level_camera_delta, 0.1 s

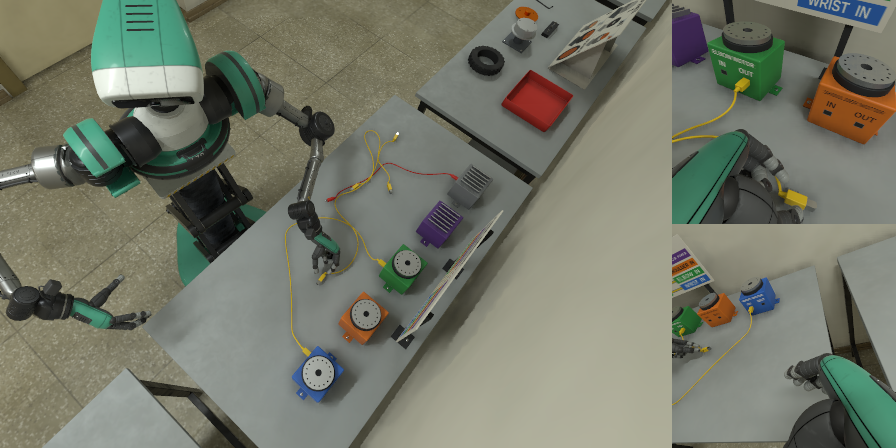R -444 1017 252, 51 57 65, 61 29 -74, 96, tips 15 -12 123, 21 106 124, 4 106 125, -13 107 122, -28 104 102. L 60 1167 390, -14 77 -63, -98 -20 -2, 15, tips 15 -26 124, 15 -68 125, 6 -43 74, -10 -40 66, -22 -39 59. Base. Camera 1207, 8 90 43, 100 -9 0

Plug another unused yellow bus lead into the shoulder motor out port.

R500500500500500500500t500500500 L502502501502519494499t500500500i500500500m500500500r500500500l500499500 B500500500
